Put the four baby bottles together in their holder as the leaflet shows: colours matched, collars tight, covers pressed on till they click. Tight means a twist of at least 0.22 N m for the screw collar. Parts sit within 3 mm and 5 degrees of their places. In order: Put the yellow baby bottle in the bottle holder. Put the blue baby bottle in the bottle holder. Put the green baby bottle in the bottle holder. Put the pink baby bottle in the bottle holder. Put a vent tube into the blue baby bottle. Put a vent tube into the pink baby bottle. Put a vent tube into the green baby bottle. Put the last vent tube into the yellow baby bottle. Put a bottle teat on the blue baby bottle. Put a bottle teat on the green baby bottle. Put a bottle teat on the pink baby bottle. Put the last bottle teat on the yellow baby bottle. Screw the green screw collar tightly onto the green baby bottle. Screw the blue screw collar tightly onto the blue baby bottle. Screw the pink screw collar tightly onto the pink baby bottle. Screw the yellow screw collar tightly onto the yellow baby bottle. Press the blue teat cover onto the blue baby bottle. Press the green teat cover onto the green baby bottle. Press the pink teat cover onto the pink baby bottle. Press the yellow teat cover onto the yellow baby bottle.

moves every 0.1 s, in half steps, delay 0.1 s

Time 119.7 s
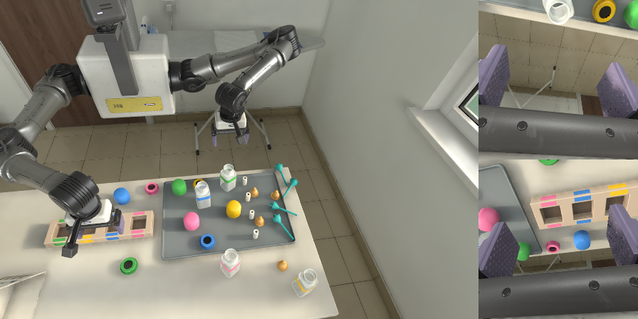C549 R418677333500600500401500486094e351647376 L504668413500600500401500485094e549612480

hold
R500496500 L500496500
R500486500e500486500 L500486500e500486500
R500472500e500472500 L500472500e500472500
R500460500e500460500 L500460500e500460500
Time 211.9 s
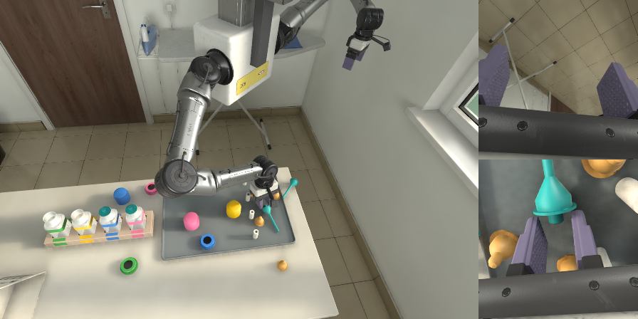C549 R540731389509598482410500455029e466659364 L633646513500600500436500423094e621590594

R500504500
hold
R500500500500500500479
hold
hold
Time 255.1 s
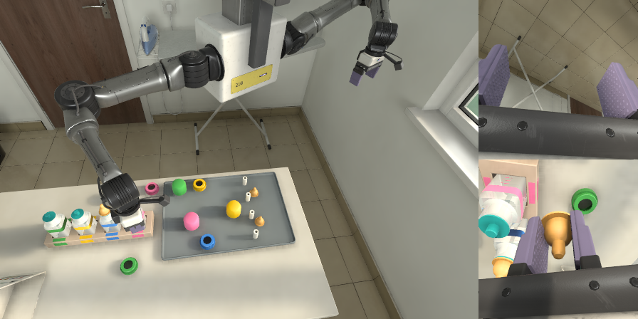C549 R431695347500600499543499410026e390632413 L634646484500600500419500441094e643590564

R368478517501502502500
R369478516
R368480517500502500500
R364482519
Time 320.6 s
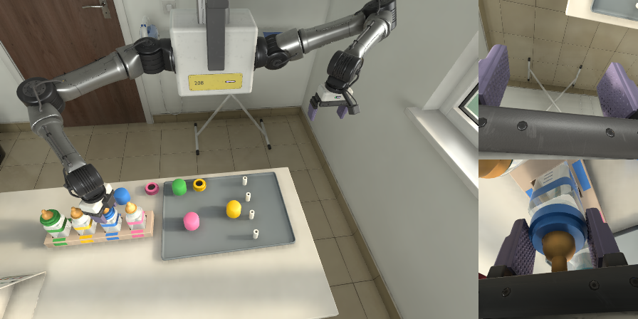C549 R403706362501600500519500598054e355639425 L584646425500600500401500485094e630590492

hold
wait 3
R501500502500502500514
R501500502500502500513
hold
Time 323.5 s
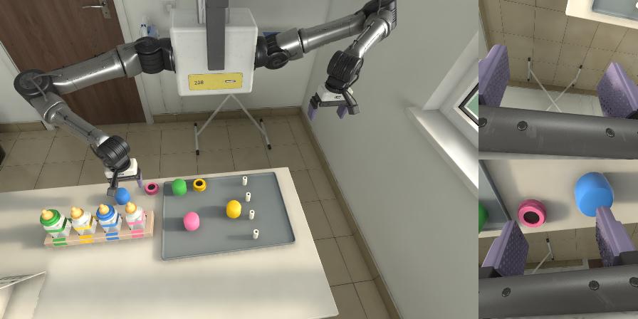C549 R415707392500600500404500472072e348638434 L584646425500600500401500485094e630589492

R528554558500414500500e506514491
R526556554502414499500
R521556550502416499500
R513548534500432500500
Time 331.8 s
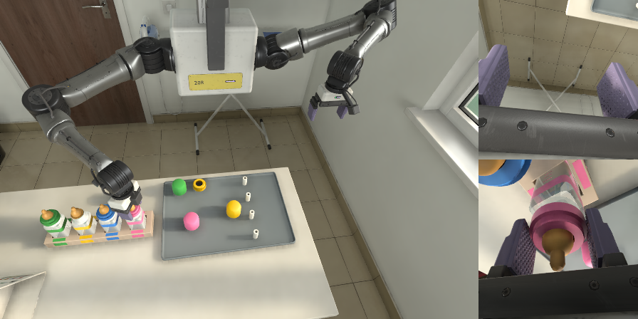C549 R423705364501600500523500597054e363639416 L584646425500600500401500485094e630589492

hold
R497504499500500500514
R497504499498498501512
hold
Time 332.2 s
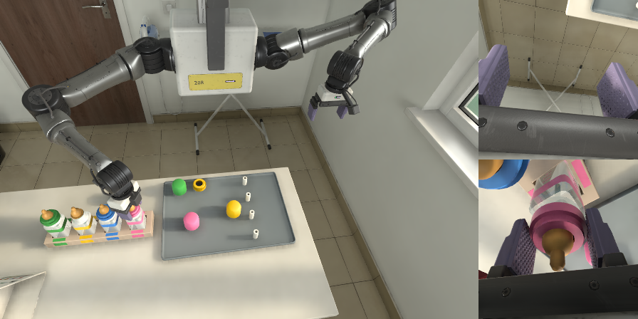C549 R423705364501600500525499597054e363639416 L584646425500600500401500485094e630589492

hold
hold
R500500500500500500500
R503500501500494500500
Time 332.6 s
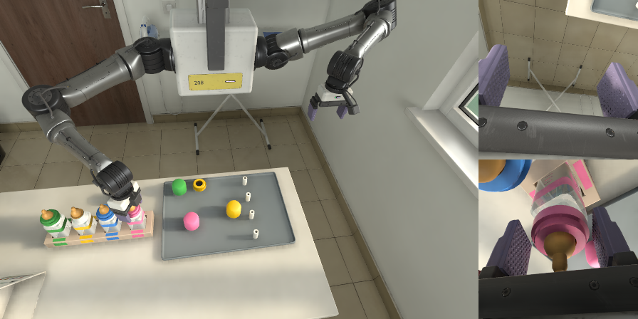C549 R423705364501600500524500597066e363639416 L584646425500600500401500485094e630589492

R502500499500464500500
R500500500500430500500e502490496
R500500500500404500500
R500498500500392500500
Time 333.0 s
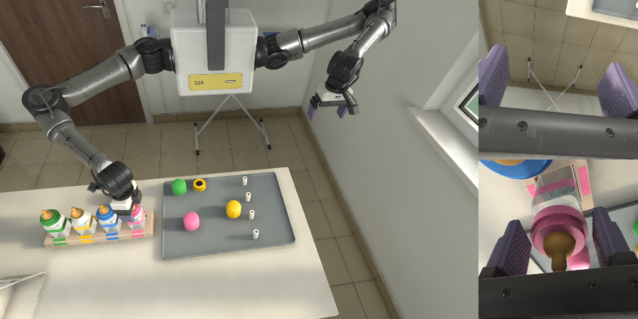C549 R423705364501600500491500600066e363639416 L584646425500600500401500485094e630589492

R501500502500386500500
R500500500500384500500e502492496
R500500500500382500500
R499498498500382500500
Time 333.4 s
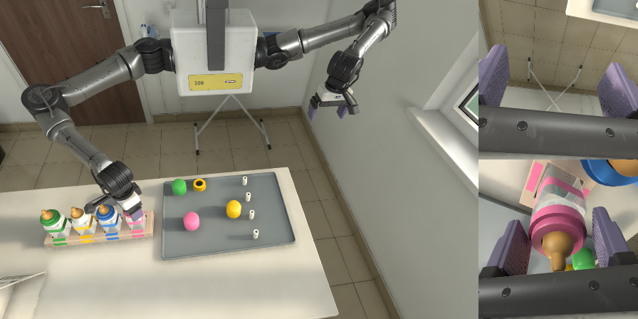C549 R423705364501600501422500562066e363638415 L584646425500600500401500485094e630590492

R500500500500384500500
R500502500500384500500e500496500
R500500500500384500500
R500500500500384500500
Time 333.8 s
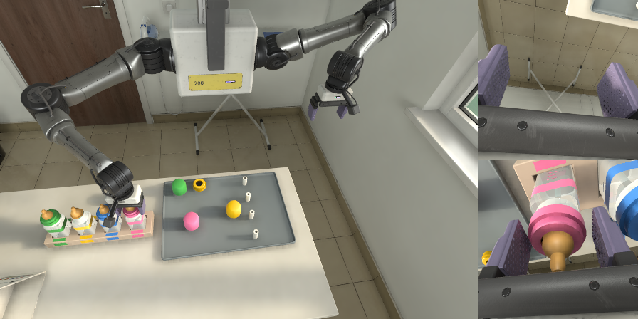C549 R423705364500600501401500483066e363637415 L584646425500600500401500485094e629590492

R501500502500384500500e502492496
R501500502500382500500
R500498500498382501500
R500500500500384500500
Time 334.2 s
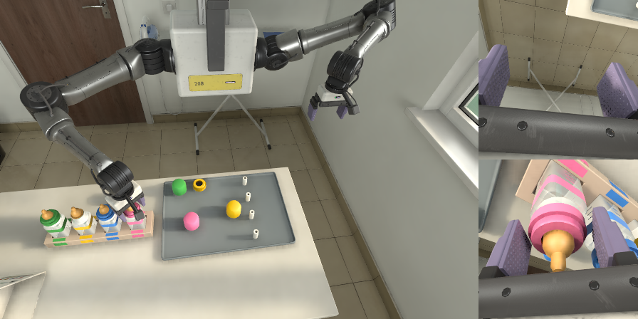C549 R424705365500600501447500415066e363636415 L584646425500600500401500485094e629590492

R500500500500384500500e500494500
R500500500500384500500
R499500498500384500500
R500502500500384500500e500496500
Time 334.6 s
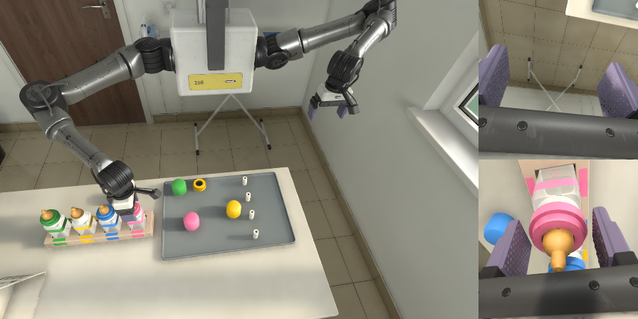C549 R423705365499600500527500404066e363635415 L584646425500600500401500485094e630589492

R500500500500384500500
R502498499500382500500
R500502500500382500500e502494496
R500500500500386500500
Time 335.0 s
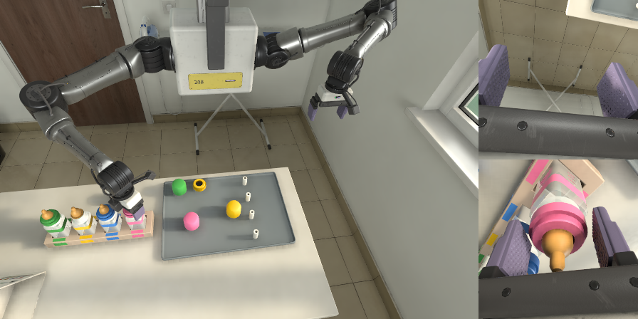C549 R423705365500600500589500455066e364635415 L584646425500600500401500485094e630589492

R498498501500396500500
R499496498499412498483
R500500500500444500500
R500500500500476500500
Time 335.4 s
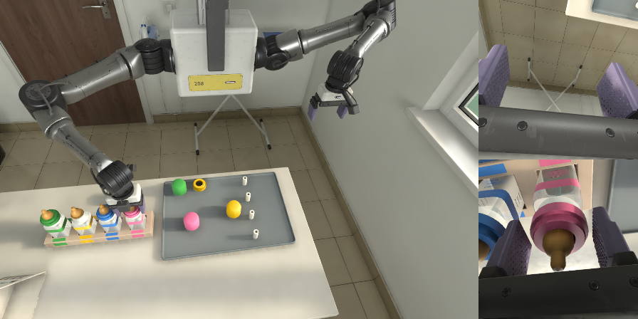C549 R423705364500600499597500523066e364634415 L584646425500600500401500485094e629590492

hold
hold
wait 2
R500502500500500500494
hold
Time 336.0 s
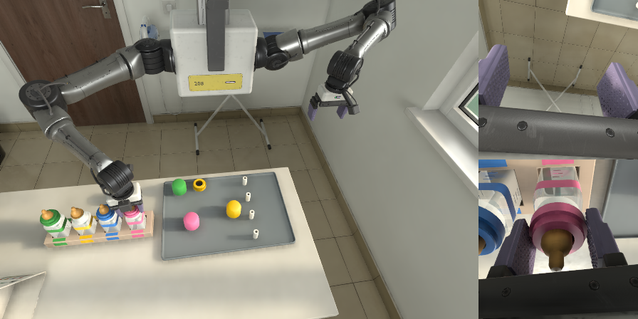C549 R423705364500600499596500528054e364634415 L584646425500600500401500485094e629590492

hold
R500502500500534500500
R500502500500572500500e500496500
R498502501500598500500
R499502498500610500500
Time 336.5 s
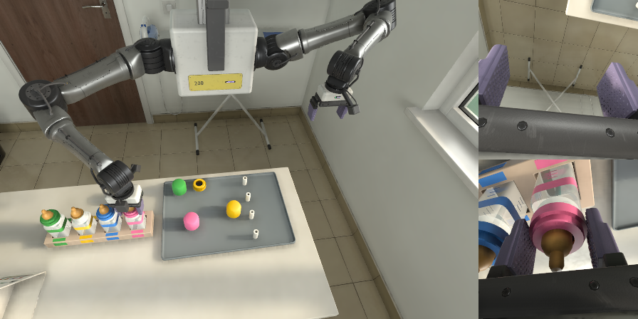C549 R423705365500600499600500495054e364634415 L584646425500600500401500485094e629590492

R499502498500616500500
R499502498500616500500e500502500
R500502500498616501500
R500502500498616501500
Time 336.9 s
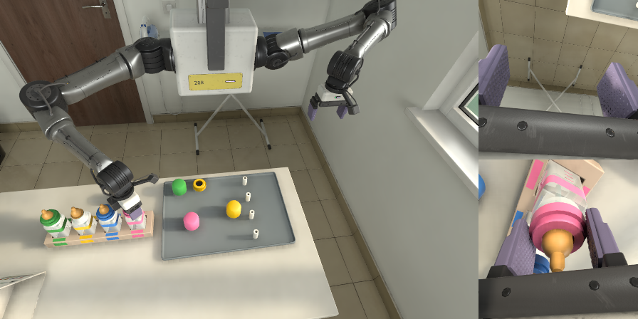C549 R423705365500600500565500424054e363635415 L584646425500600500401500485094e630590492

R500502500500616500500e500502500
R499502498500616500500
R501502497500616500500
R500502500498616501500
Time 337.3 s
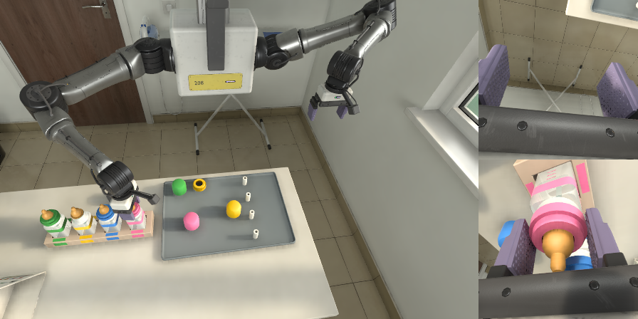C549 R423705365499600501487501401054e364635415 L584646425500600500401500485094e630590492

R500502500498616501500e500500500
R499502498498616501500
R499502498498616501500
R499502498498616501500
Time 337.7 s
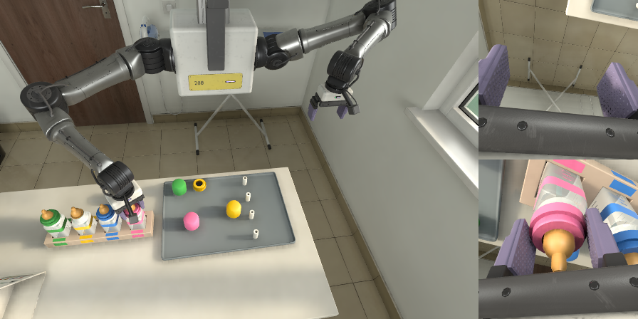C549 R424705365500600501418501442054e364636415 L584646425500600500401500485094e630590492

R499502498498616501500e500502500
R497502499498618501500
R497502499498618501500
R497502499500616500500
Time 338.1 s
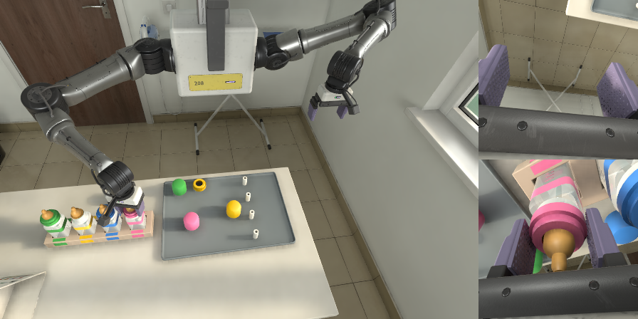C549 R424705364501600501402500522054e363637415 L584646425500600500401500485094e629590492

R497502499501616502500e502502499
R497502499501616502500
R497502499501616502500
R498502501500614500500
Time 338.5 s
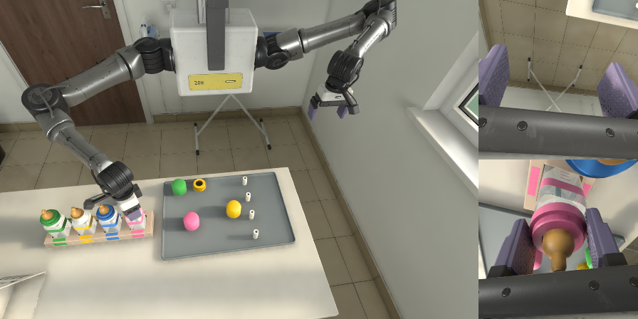C549 R423706364501600501450500587054e363638415 L584646425500600500401500485094e630589492

R498502501500604500500e500500500
R497502499500590500500
R499502498500558500500
R502502499498524501500
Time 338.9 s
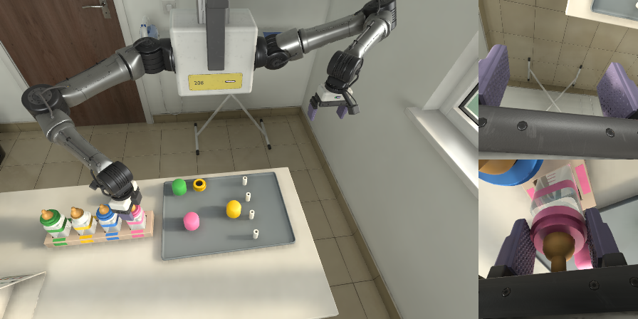C549 R423706364501600500516499599053e363639416 L584646425500600500401500485094e630590492

hold
hold
R501500497500504500515
R501500497500504500513
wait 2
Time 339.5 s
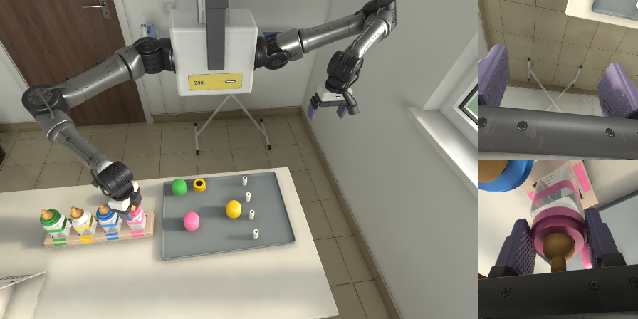C549 R423706364500600500520499598053e363639416 L584646425500600500401500485094e630590492

hold
R503500501
hold
hold
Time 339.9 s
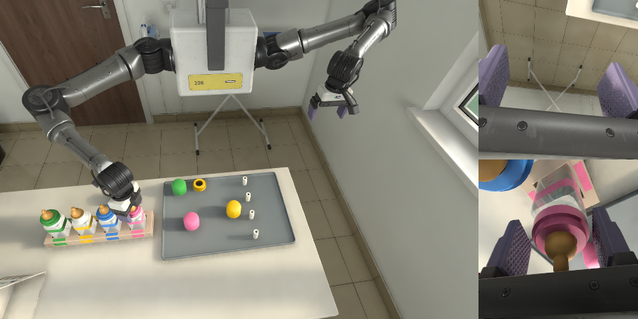C549 R423706364501600500521500598066e363639416 L584646425500600500401500485094e630590492

hold
R498476501500498500500
R501450502500490500505
R509426511500464500500
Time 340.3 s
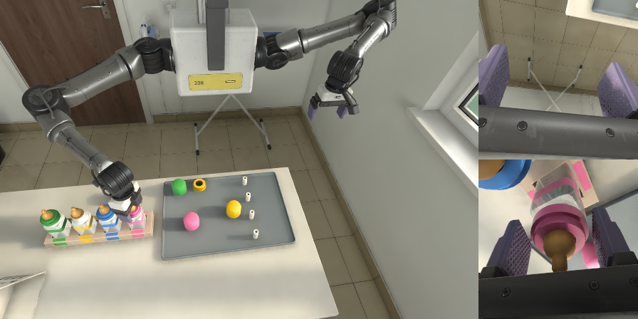C549 R423705364501600500521500598066e363638416 L584646425500600500401500485094e630590492

R523424523500436500500
R546444545500418500500e499474498
R565474566500412500497e510486489
R579508581500412500500e520500479
